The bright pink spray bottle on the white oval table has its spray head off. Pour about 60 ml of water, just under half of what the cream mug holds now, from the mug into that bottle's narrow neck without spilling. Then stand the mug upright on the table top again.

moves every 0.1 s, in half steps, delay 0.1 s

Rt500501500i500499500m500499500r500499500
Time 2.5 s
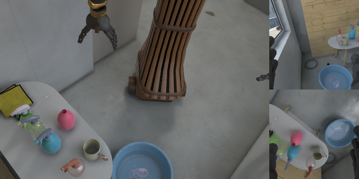C555 R485679430500600500600500502126t500425645i523574647m500574647r477574647e444580494 L679686395422507437440523577126t500576645i523426647m500426647r477426647e705645507

R499500496500506498500t500509500i500491500m500491500r500491500e504538522
R500502488499514496500t500512500i500488500m500488500r500488500e509578539
R498506476500526492500t500511500i500489500m500489500r500489500
R497510464501540486500t500509499i500490499m500490499r500490499
R500512457501548482500t500507499i500490499m500490499r500490499
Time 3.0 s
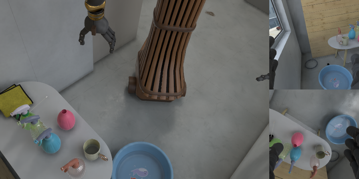C555 R485680426505600500599495487107t500436646i523561647m500561647r477561647e446595500 L679686395422507437440523577126t500576645i523426647m500426647r477426647e705645507

R500512455499550484500t500506500i500496500m500496500r500496500
R500512455499550484500t500506500i500496500m500496500r500496500
R500512455501552482500t500500501i500497501m500497501r500497501
R499512453501552482500t500512501i500489500m500489500r500489500
R497512454499552482500t500503500i500499500m500499500r500499500
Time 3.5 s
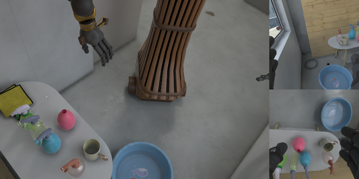C555 R485683415520598495582481446093t500443645i523553647m500553647r477553647e454615501 L679686395422507437440523577126t500576645i523426647m500426647r477426647e705645507

R498512456499552482500t500508500i500497500m500497500r500497500
R500512455499552484500t500499499i500504500m500504500r500504500
R500512455499552484500t500498499
R500512455501550482500
R500512455501550482500
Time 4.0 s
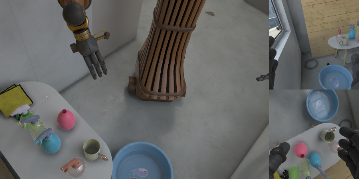C555 R485687401532593481536469412087t500447645i523551647m500551647r477551647e460625497 L679686395422507437440523577126t500576645i523426647m500426647r477426647e705645507

R500512455499552482500
R500512455499552482500
R500512457499552484500
R500512455501552484500
R500512455501552482500
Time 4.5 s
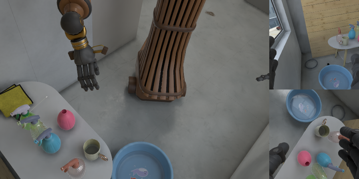C555 R485691388534587464484468407088t500446645i523552647m500552647r477552647e466632494 L679686395422507437440523577126t500576645i523426647m500426647r477426647e705645507

R502512455499552482500
R502512457499552484500
R502510455499552482500
R502510455499552482500
R502512455501552484500
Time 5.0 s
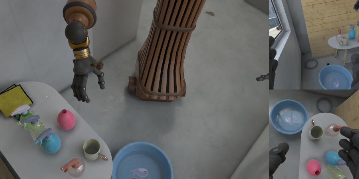C555 R485694375527582449436476427088t500446645i523552647m500552647r477552647e474639490 L679686395422507437440523577126t500576645i523426647m500426647r477426647e705645507

R502512455501552484500
R502512455501552482500
R504512455499552482500
R504510455499550484500
R502510457501550484500
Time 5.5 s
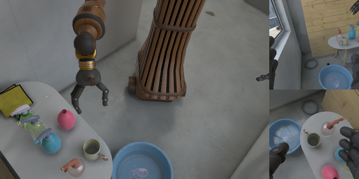C555 R485697363515579440408489463088t500446645i523552647m500552647r477552647e484647483 L679686395422507437440523577126t500576645i523426647m500426647r477426647e705645507

R501508463499542486500
R501506475500530490500
R502502487501516496500
R499500496500506500500
hold
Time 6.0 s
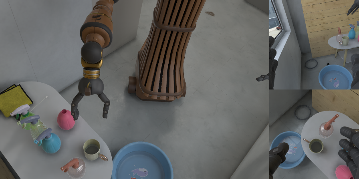C555 R486699354503578438400500495088t500446645i523552647m500552647r477552647e493650476 L679686395422507437440523577126t500576645i523426647m500426647r477426647e705645507

R500500502
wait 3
R500506500 L500504500
R500516500e500516500 L500514500e500516500
R500526500e498530500 L500526500e502528502
R500534500e496538503 L500534500e503536504
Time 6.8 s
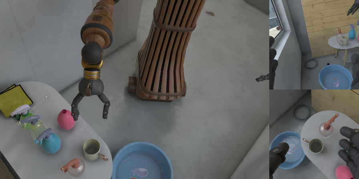C555 R486701354503578437400500495088t500446645i523552647m500552647r477552647e493651476 L679687395422507437440523577126t500576645i523426647m500426647r477426647e705646507

R500540500e500540500 L500542500e500540500
R500550500e502542500 L500550502e495546497
R500552500e502542500 L500550502e493546495
R500544500e500540500 L498544500e498542498
R500538500e498540500 L500540500e500540500
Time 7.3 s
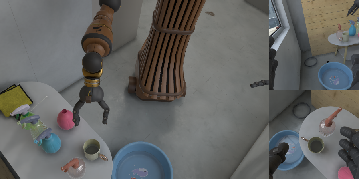C555 R486714354503578437400500495088t500446645i523552647m500552647r477552647e494662476 L680700395422507437440523577126t500576645i523426647m500426647r477426647e704658506

R500536502e498540500 L500538500e502540502
R500538502e498540500 L500538500e500540502
R500540500e500540500 L500540502e500540500
R500540500e500540500 L500540502e500540500
R500540500e498540500 L500540500e500540500
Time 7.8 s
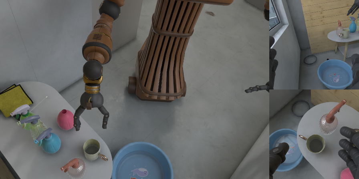C555 R486725354503578437400500495088t500446645i523552647m500552647r477552647e494674476 L679711395422507437440523577126t500576645i523426647m500426647r477426647e704669506

R500540500e498540500 L500540500e500542500
R500538500e498540500 L500538500e500540502
R500538500e498540500 L500538500e500540502
R500538500e498540500 L500538500e500540500
R500542500e500540500 L500542500e500542500
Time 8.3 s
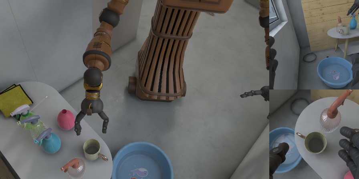C555 R486736354503578437400500495088t500446645i523552647m500552647r477552647e494685476 L679722395422507437440523577126t500576645i523426647m500426647r477426647e704681506

R500542500e500540500 L500542500e500542500
R500540500e498540500 L500540500e500540500
R500538500e498540500 L500538500e500540502
R500538500e498540500 L500538502e500540502
R500536500e498540502 L500536502e502538502
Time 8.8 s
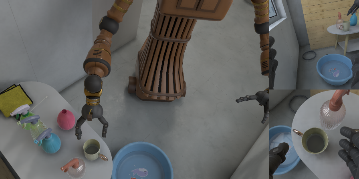C555 R486748354503578437400500495088t500446645i523552647m500552647r477552647e494697476 L679734395422507437440523577126t500576645i523426647m500426647r477426647e704692506

R500528500e494538503 L500530500e505536505
R500518502e494528503 L500520500e505526505
R500508502e496512501 Le502512502
L500500500
hold
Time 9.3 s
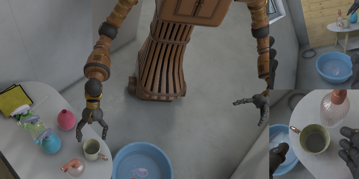C555 R486754354503578437400500495088t500446645i523552647m500552647r477552647e493705476 L679740395422507437440523577126t500576645i523426647m500426647r477426647e705700507

R500502500
hold
hold
R502508498
R501518496
R502534489
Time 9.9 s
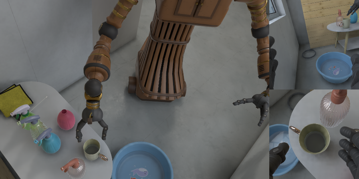C555 R486755354503578437400500495088t500446645i523552647m500552647r477552647e493705476 L679740395422507437440523577126t500576645i523426647m500426647r477426647e705700507

R503548485
R503550485
R502544489
R502540489
R502540489
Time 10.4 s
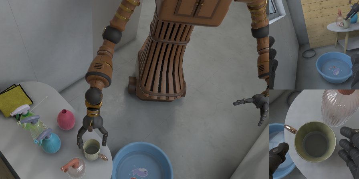C555 R486767350503578437400500495088t500446645i523552647m500552647r477552647e499706470 L679741395422507437440523577126t500576645i523426647m500426647r477426647e705700507

R500534490
R500526492
R499514496
hold
hold
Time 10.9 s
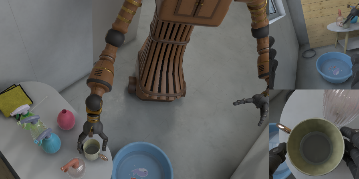C555 R487775348503578437400500495088t500446645i523552647m500552647r477552647e502705465 L679741395422507437440523577126t500576645i523426647m500426647r477426647e705700507

Rt500505500i500498500m500498500r500498500
Rt500513500i500490500m500490500r500490500
Rt500513500i500489500m500489500r500489500
Ri500489500m500489500r500489500
Rt500501500i500495500m500502500r500495500
Rt500493500i500500499r500495500
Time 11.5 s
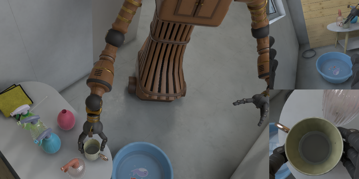C555 R487775348503578437400500495072t500455645i523542647m500545647r477542647e502705465 L679741395422507437440523577126t500576645i523426647m500426647r477426647e705700507

Rt500505500i500496500m500495500
Rt500521498i500489499m500486499r500489499
Rt500535493i500482498m500479498r500483497
Rr500482497
Rt500536491i500479496m500478497r500478496
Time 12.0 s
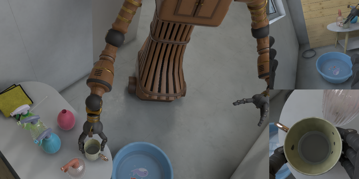C555 R487775348503578437400500495070t500455645i523539647m500543647r477539647e502705465 L679741395422507437440523577126t500576645i523426647m500426647r477426647e705700507

Rt500535491
hold
Rt500534491r500479496
R500498500
R500496500
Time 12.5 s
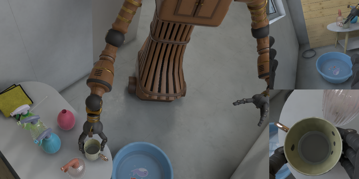C555 R487775348503578437400500495069t500456645i523539647m500542647r477538647e502705465 L679741395422507437440523577126t500576645i523426647m500426647r477426647e705700507

R500490500t500533493i500481497m500480497r500480497
R500482500
R498468502t500532493
R497456505500504498500r500481496
R494446509500508498500t500531493
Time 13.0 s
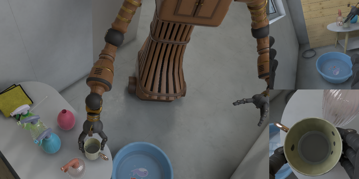C555 R486771348503578437400500495069t500456645i523538646m500542647r477538647e501705467 L679741395422507437440523577126t500576645i523426647m500426647r477426647e705700507

R490436514500512500500
R486432523500518500500
R481434530502524498500
R476440537503528495500
R477448539505530495500
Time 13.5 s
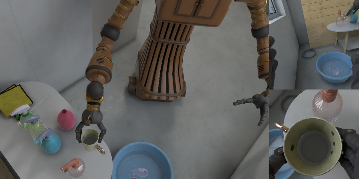C555 R483755354494578438401501510069t500455645i523538647m500542647r477538647e495705475 L679741395422507437440523577126t500576645i523426647m500426647r477426647e705700507

R475460539507532493500i500483497m500482498r500482497
R475468539508532490500
R477474539510530488500
R477480539510530486500
R478486537509530484500
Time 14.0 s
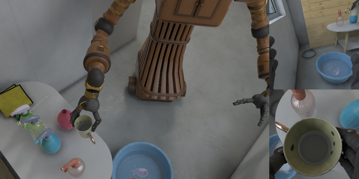C555 R476744365484583447408507539069t500455645i523538647m500542647r477538647e487703481 L679741395422507437440523577126t500576645i523426647m500426647r477426647e705700507

R480492534511528482500
R480494534511526482500
R480496532508526480500
R482500532508526478500
R484504532508524478500
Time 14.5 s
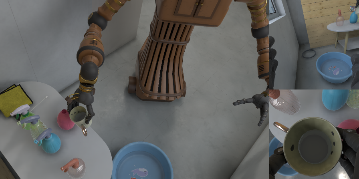C555 R470742375486590459424517563069t500455645i523538647m500542647r477538647e478697484 L679741395422507437440523577126t500576645i523426647m500426647r477426647e705700507

R485506527508522476500
R484506525507522474500
R484508523505520473500
R486508521503516473500
R487508517504512477500
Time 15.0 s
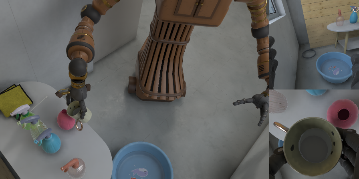C555 R466745382500594467445527579069t500455645i523538647m500542647r477538647e469690487 L679741395422507437440523577126t500576645i523426647m500426647r477426647e705700507

R488504510504510479500
R489504508503508481500
R491504506501504484500
R491502504501502484500
R490500502501502486500
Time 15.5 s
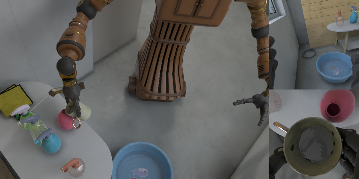C555 R463747385516594469459534584069t500455645i523538647m500542647r477538647e465685488 L679741395422507437440523577126t500576645i523426647m500426647r477426647e705700507

R490500500501500486500
R490500500499500486500
R492500501500500488500
R494500501500500492500
R496500501501500494500
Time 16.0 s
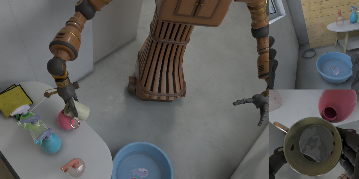C555 R461748385528591470464539585069t500455645i523538647m500542647r477538647e464684486 L679741395422507437440523577126t500576645i523426647m500426647r477426647e705700507

hold
R498498500500500498500
hold
hold
hold
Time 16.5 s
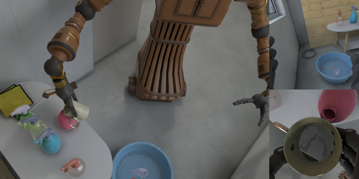C555 R460748385531590470466540585069t500455645i523538647m500542647r477538647e464684485 L679741395422507437440523577126t500576645i523426647m500426647r477426647e705700507

hold
hold
hold
hold
hold
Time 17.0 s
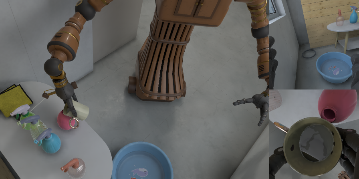C555 R460748385531590470466540585069t500455645i523538647m500542647r477538647e464684485 L679741395422507437440523577126t500576645i523426647m500426647r477426647e705700507

R500498502502498498500
R500498502503498495500
R500498502502498491500
R498498500500498490500
R498498500500500490500
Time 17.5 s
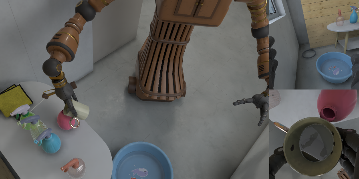C555 R460748386534590472466540585069t500455645i523538647m500542647r477538647e465684484 L679741395422507437440523577126t500576645i523426647m500426647r477426647e705700507

R498498502500500490500
R500498500500500492500
R500498500499500494500
R498498500499500494500
R496496501501500494500
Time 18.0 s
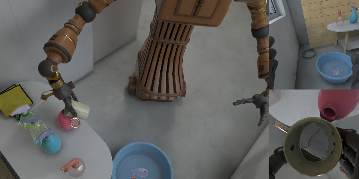C555 R460748386542586472469543585069t500455645i523538647m500542647r477538647e465684482 L679741395422507437440523577126t500576645i523426647m500426647r477426647e705700507

hold
R500496500499500496500
R500496500499500496500
R498496502
R498496502502500498500
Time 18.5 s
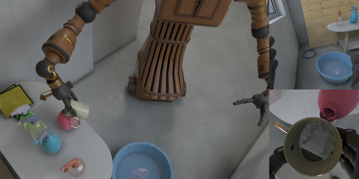C555 R460747386545585472471544585069t500455645i523538647m500542647r477538647e465684480 L679741395422507437440523577126t500576645i523426647m500426647r477426647e705700507

R498496500501500496500
hold
hold
hold
hold
